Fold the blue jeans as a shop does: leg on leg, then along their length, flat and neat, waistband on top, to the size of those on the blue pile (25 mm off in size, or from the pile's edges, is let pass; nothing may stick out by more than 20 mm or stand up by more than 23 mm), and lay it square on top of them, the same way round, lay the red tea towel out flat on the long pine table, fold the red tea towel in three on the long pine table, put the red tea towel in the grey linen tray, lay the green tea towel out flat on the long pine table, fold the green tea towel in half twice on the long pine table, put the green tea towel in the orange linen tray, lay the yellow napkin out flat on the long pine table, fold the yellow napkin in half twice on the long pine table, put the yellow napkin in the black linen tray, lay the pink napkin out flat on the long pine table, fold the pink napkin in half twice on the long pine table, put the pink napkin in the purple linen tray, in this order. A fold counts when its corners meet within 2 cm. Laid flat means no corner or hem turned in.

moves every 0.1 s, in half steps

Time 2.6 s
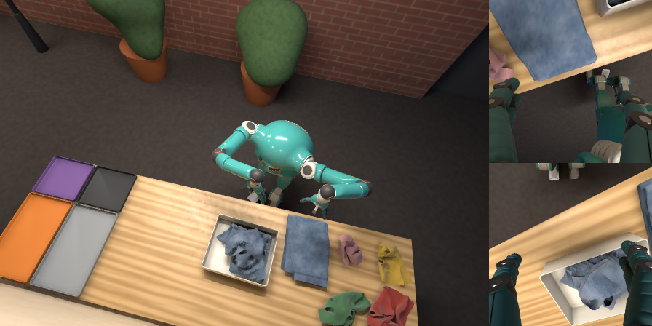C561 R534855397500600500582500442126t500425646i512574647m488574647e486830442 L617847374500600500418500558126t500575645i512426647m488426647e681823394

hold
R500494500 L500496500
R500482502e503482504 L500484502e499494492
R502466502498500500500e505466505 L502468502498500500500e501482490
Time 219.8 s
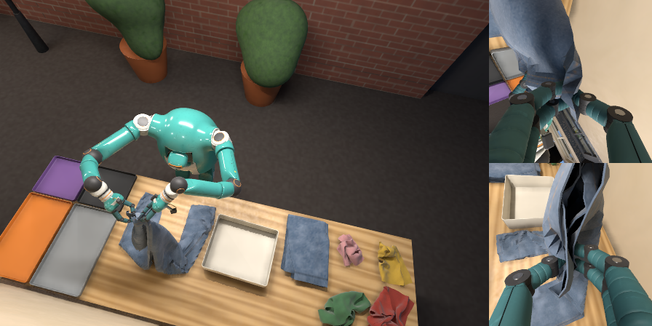C561 R386815347557568455457478412003t500488645i512507647m488507647e319814428 L408791340430556457507445417000t500507644i512492646m488495646e505804384

R494458501481504523500 L506488501519488526500
R494458501481502523500 L508488500519488526500
R492456502483502523500 L508486500519488526500
R492456500483504523500 L508486500517488527500
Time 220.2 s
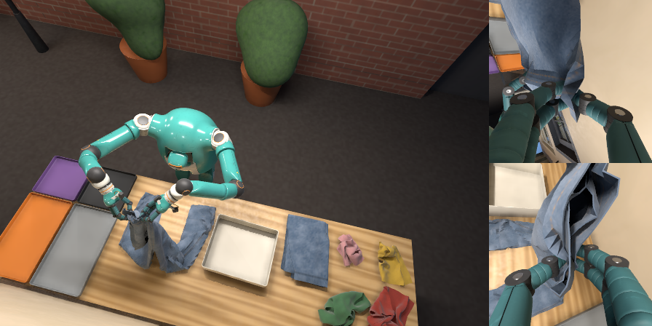C561 R384806347544570444461459417002t500488645i512507647m488508647e320806429 L409788340423548458524460411000t500507644i512492646m488495646e508808384

R494454501481504523500m500477488 L508486498517488527500
R494456501481502523500 L506488499519488526500
R494456501481502523500 L506486499519488526500
R492456502483504523500t500526486 L508486500519488526500
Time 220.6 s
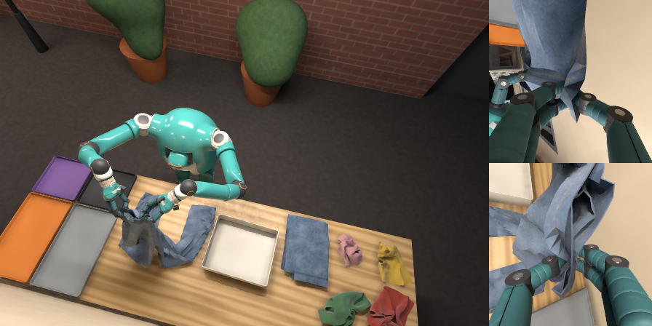C561 R383796347531568434468442425002t500488645i512507647m488508648e322799429 L411785339418538456539479410000t500507644i512492646m488495646e511812384

R492456502483504523500 L508488500519490526500
R492456502481504523500 L510488498517488527500
R494460501481504523500 L510490498516488525500
R497462503483502523500 L508488498518488524500
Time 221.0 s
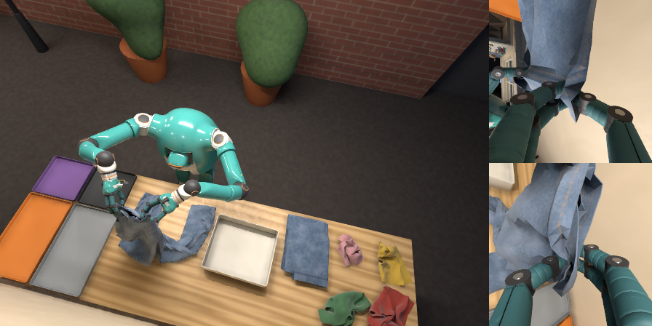C561 R381787347517563424477428435002t500489645i512508647m488508648e323793431 L413783339416527453548499412000t500507644i512492646m488495646e514817385

R497464503484502520500 L506488499516490523500
R495468503485502516500 L506490499513492520500
R494474501489502513500 L504494501510494514500
R496480501494502508500 L500496502506496509500
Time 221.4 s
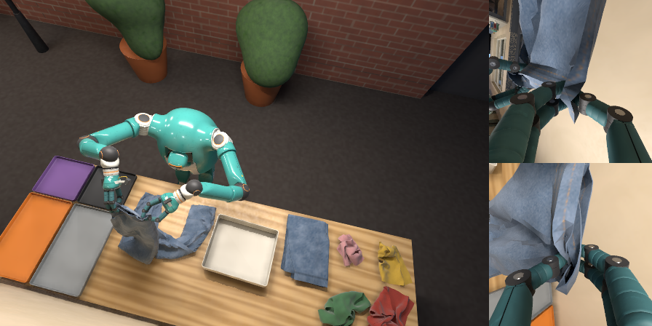C561 R380781347509557418486419443002t500489645i512508647m488508648e324789432 L414780339415520450553515416000t500507644i512492646m488495646e515819385

R498490500497500503500 L500498500503498505500
hold
hold
hold
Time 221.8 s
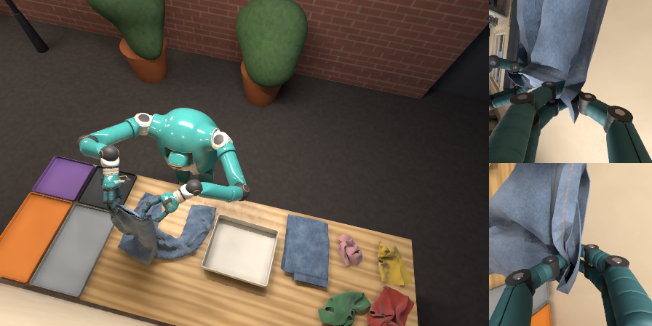C561 R379780347508556417487418444002t500489645i512508647m488508648e325788432 L413780339415519450553518417000t500507644i512492646m488495646e515820385

hold
hold
hold
hold
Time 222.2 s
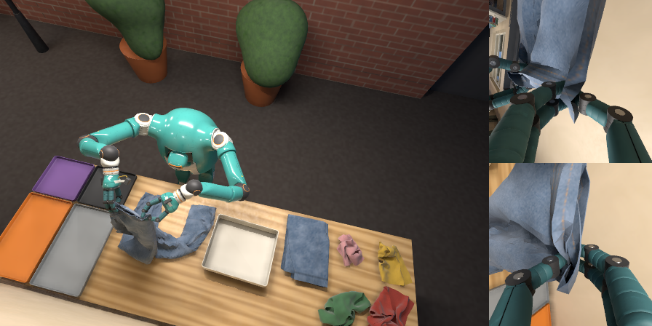C561 R379780347508556417487418444002t500489645i512508647m488508648e324788432 L414780339415519450553518417000t500507644i512492646m488495646e515820385

hold
hold
hold
hold
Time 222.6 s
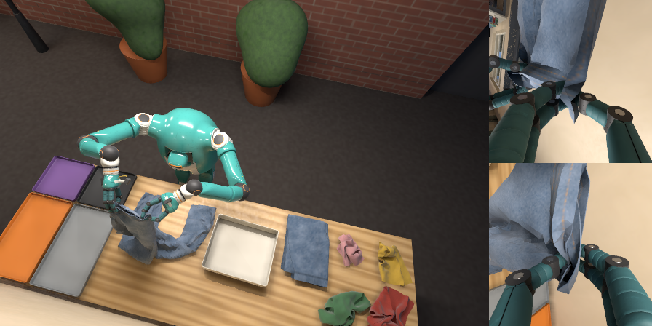C561 R379780347508556417487418444002t500489645i512508647m488508648e324788432 L414780339415519450553518417000t500507644i512492646m488495646e515820385

hold
hold
hold
hold
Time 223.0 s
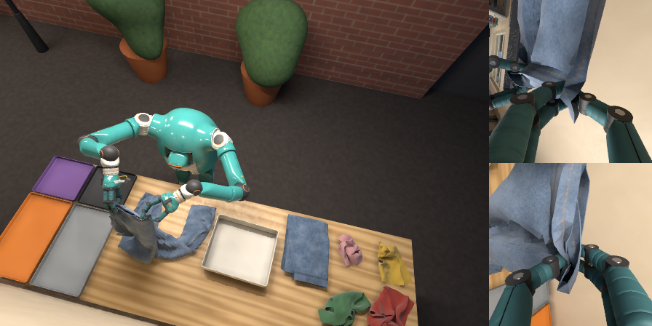C561 R379780347508556417487418444002t500489645i512508647m488508648e324788432 L414780339415519450553518417000t500507644i512492646m488495646e515820385

hold
hold
hold
hold
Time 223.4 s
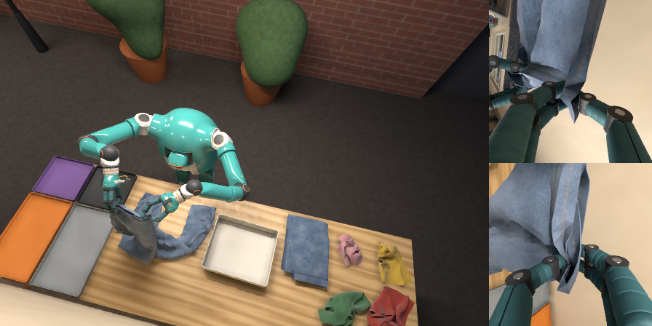C561 R379780347508556417487418444002t500489645i512508647m488508648e324788432 L414780339415519450553518417000t500507644i512492646m488495646e515820385

hold
hold
hold
hold
hold
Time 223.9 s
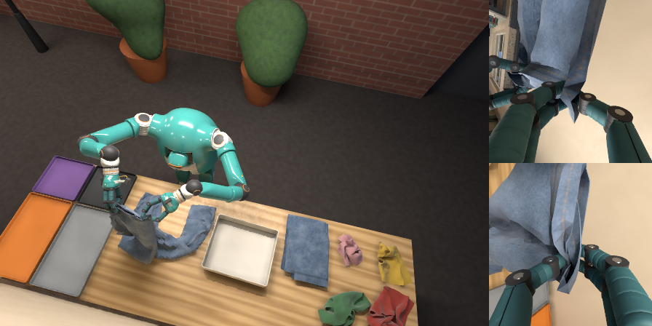C561 R379780347508556417487418444002t500489645i512508647m488508648e324788432 L414780339415519450553518417000t500507644i512492646m488495646e515820385

hold
hold
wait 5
R500486502496500501500 L502486501498498500500
R502472501492500502500 L502472501494498501500
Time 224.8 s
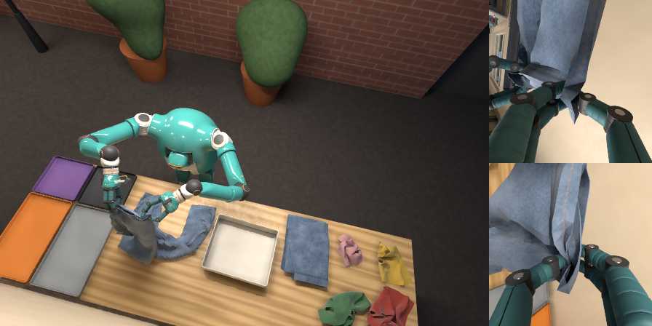C561 R379779347508555417487418444002t500489645i512508647m488508648e325788432 L414779339416519450553517417000t500507644i512492646m488495646e515819385

R501450504486500503500 L502450501490500502500
R501434504482500504500 L501434504488500503500
R499416506479500505500 L499418506484500504500
R500406508477500506500 L498410509481500505500
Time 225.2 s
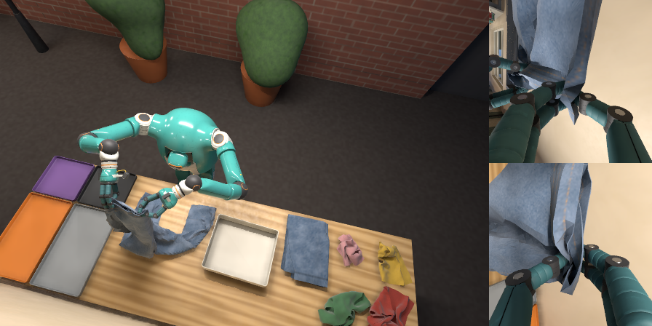C561 R380765347506545411489412455002t500489644i512508647m488508648e327783433 L414766339415512448553511416000t500507644i512492646m488495646e512813384

R501402512475500506500 L500404510481500507500
R501404514473500506500 L501404512481500507500
R500406516473500506500 L502406518481500505500
R498406519473500506500 L503408522479500505500
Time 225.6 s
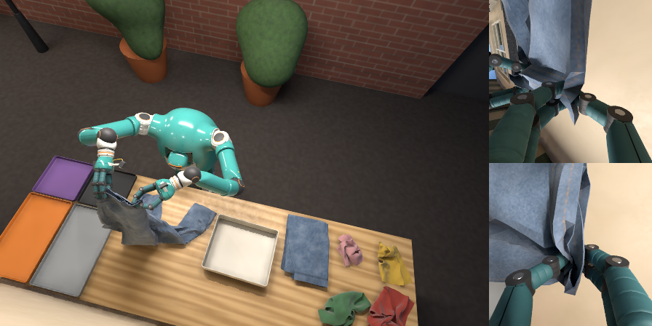C561 R380744349504528404493404472002t500490644i512508648m488509648e329777435 L414745342415502448552501415000t500507644i512492646m488495646e507803385

R501404522473500506500 L506408523479500505500
R504406526473500506500 L508410523481498505500
R506408527473498506500 L507410521481498507500
R506412527473500506500 L504410518481500507500
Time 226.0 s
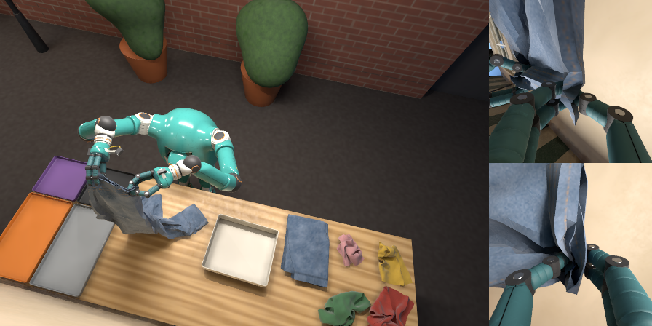C561 R381724354504509401498400491002t500490644i512509648m488509648e332771438 L415725347415491448553490416000t500507644i512492646m488495646e503793386

R504414526473500506500 L503410520481500505500
R504414526473500506500 L506410523479500505500
R507414529475500506500 L507410529479500505500
R509412531475500506500 L510408533481500507500
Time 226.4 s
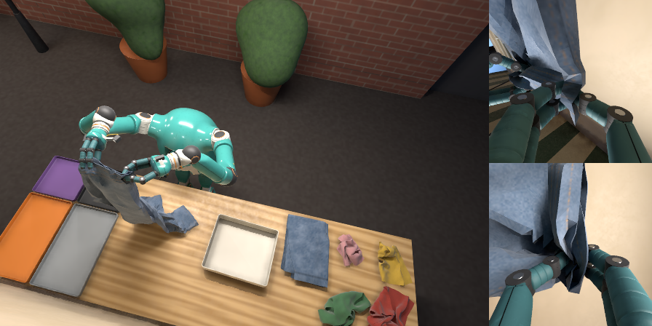C561 R381705360503491400502400509002t500490644i512509648m488509649e335766441 L415705351415481451553479418000t500507644i512492646m488496646e498783390

R511410536473500506500 L511408538481498507500
R510412541473500506500t500523488 L510410541479498505500
R509416547473500506500 L513414546479500505500
R511418553473498506500 L516418550479500507500
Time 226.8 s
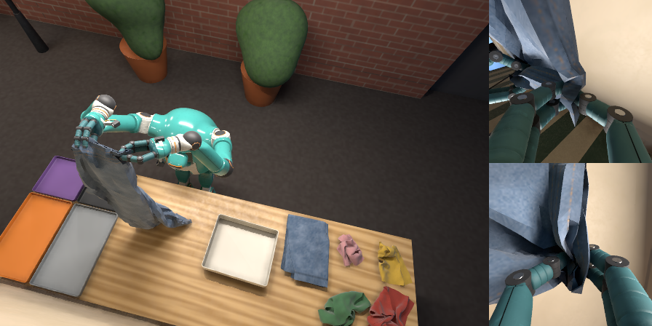C561 R384686368504472404507404528001t500491643i512509648m488509649e339760444 L418686360416471454554469422000t500507644i512492646m488496646e493772396

R514420552473498506500 L516418552479500507500
R516418550472500505500 L514418552481500505500
R516416552473500506500 L513418553481500505500
R513418556473500506500 L512422551481498507500
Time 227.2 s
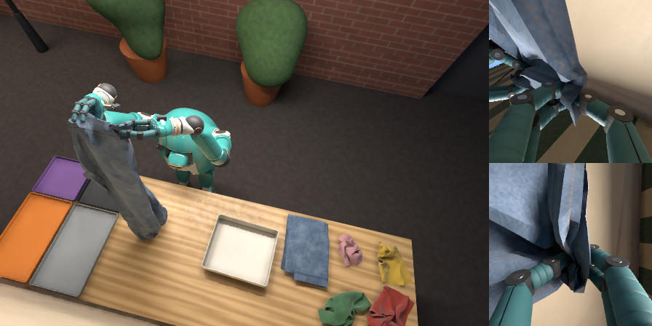C561 R387668380506455411511412545001t500491643i512509648m488510649e343755447 L421668371417461460555459427000t500507644i512492646m488496646e489762404

R511430553475500506500i500476487 L510434549481498507500
R508444543479500505500 L510446543484500504500
R507458531484500504500 L507460531488500503500
R505470521490500502500 L505470521493500504500
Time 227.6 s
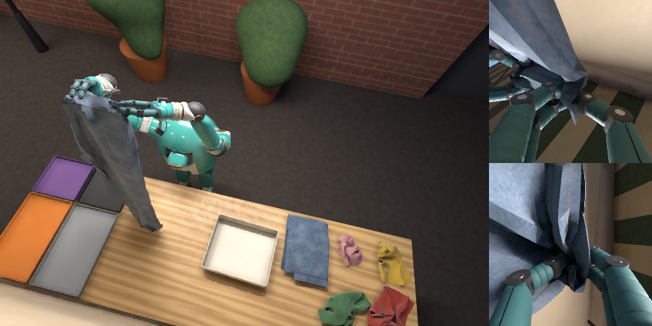C561 R389655389508443418514419558001t500491643i512510648m488510649e347752450 L422656381418454465556453432000t500507644i512492646m488496646e486754412

R503484512494500501500 L505484511
hold
R500498500
hold
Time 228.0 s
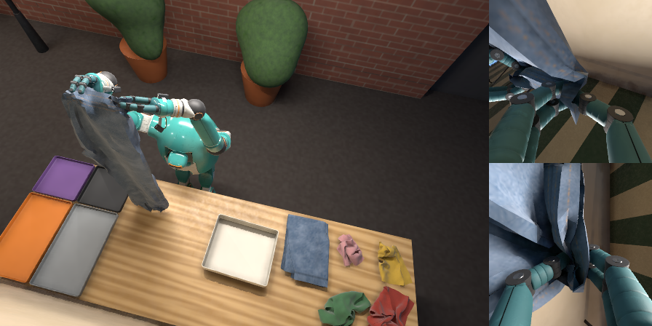C561 R389653391508441419514421559001t500491643i512510648m488510649e347751451 L423654382419453465556453432000t500507644i512492646m488496646e485753413

hold
L500498502
hold
hold
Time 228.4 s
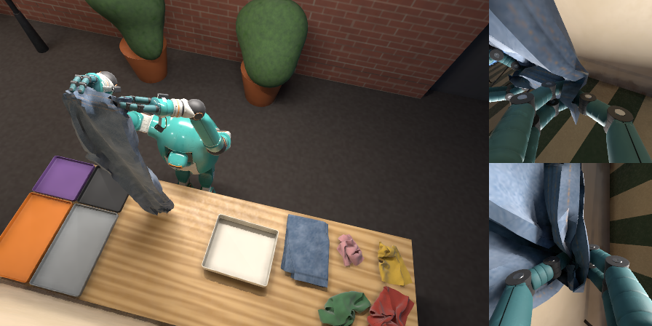C561 R389653391508441419514421559001t500491643i512510648m488510649e347751451 L423653382419453465557453432000t500507644i512492646m488496646e485753413

hold
hold
hold
hold
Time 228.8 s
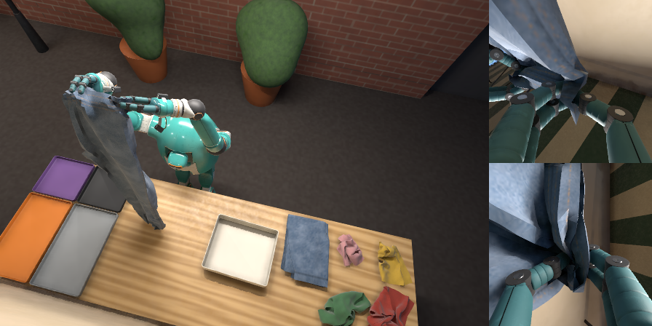C561 R389653391508441419514421559001t500491643i512510648m488510649e347751451 L423653382419453465556453432000t500507644i512492646m488496646e485753413

hold
hold
B497500500
B490501500
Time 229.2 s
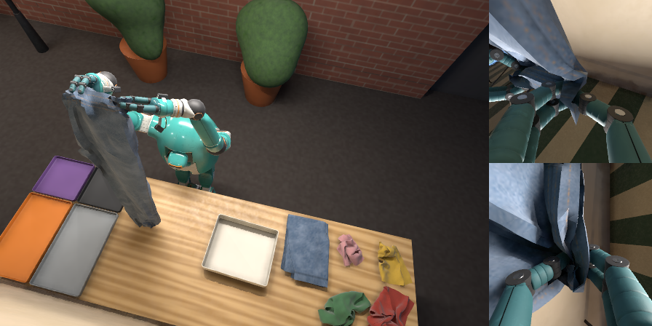C561 R389653391508441419514421559001t500491643i512510648m488510649e348751451 L423654382419453465556453432000t500507644i512492646m488496646e485753414

B479503500
B468505500
B459506500
B451507500
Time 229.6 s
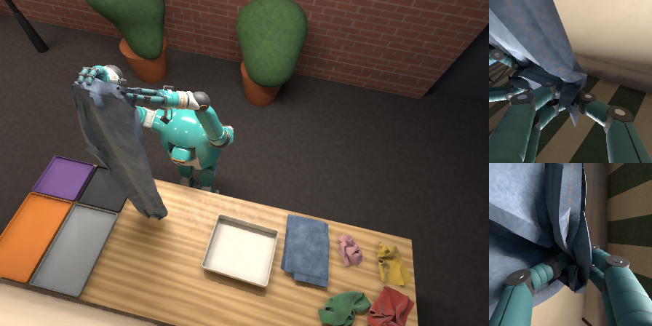C561 R394653402508441419514421559001t500491643i512510648m488510649e352751463 L427653394419453465556453432000t500507644i512492646m488496646e490753426

B444508500
B439508499
B435509499
B433509500
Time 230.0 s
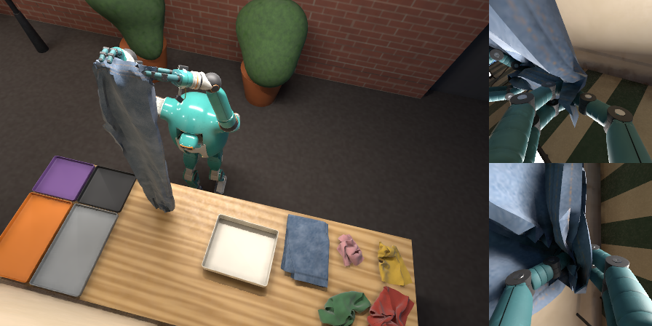C561 R403653427508441419514421559001t500491643i512510648m488510649e361751488 L437654418419453465556453432000t500507644i512492646m488496646e499753450

B434509500
B435509500
B438509500
B443508500
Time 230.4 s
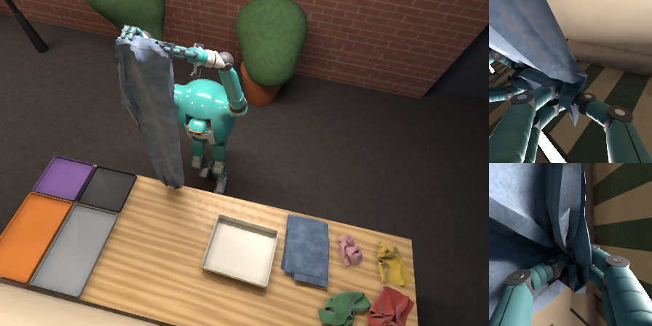C561 R414653455508441419514421559001t500491643i512510648m488510649e372751515 L447654446419453465556453432000t500507644i512492646m488496646e510753477

B450507499
B458506499
B466504500
B476503500
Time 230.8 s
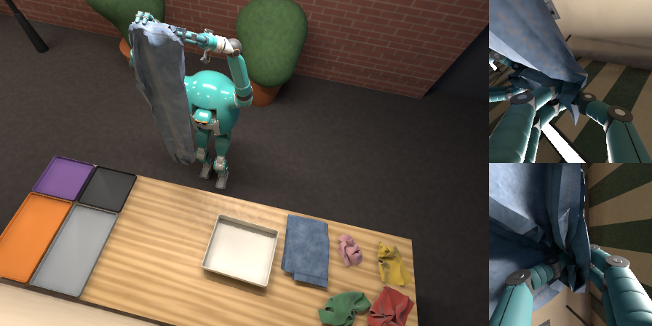C561 R421653474508441420514421559001t500491643i512510648m488510649e379751533 L454653465419453465556453432000t500507644i512492646m488496646e516753495

B486502500
hold
B500501500
B500503500
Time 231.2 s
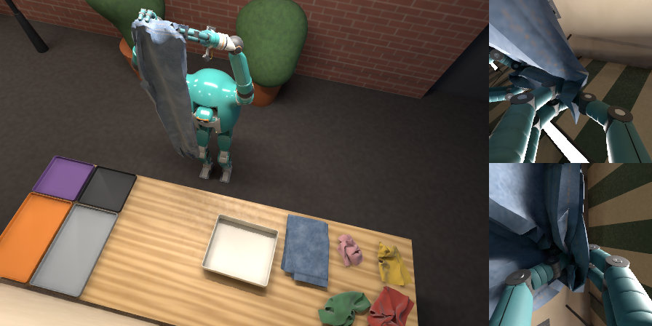C561 R422653476508441419514421559001t500491643i512510648m488510649e380751536 L455653467419453465556453432000t500507644i512492646m488496646e518753498

B499505500
B498506500
B498508500
B498510501
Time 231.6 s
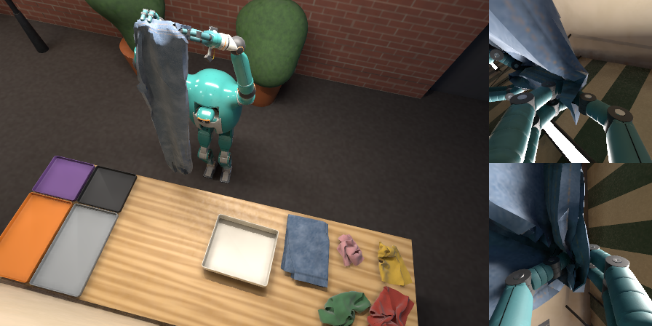C561 R424653476508441420514421559001t500491643i512510648m488510649e383751536 L458653467419453465556452432000t500507644i512492646m488496646e521753498

B498512501
B497513500
B497515500
B497516500
